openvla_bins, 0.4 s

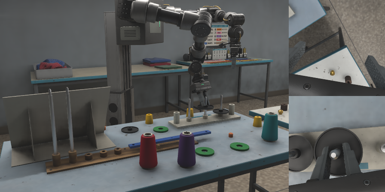R 337 44 1513, 25 95 -18, -86 13 -50, 22. L 575 -195 1764, 2 98 22, 35 -21 91, 110. Camera 485, -2 -98 -22

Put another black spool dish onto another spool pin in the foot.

128 135 130 128 128 128 39 128 128 128 128 128 128 255
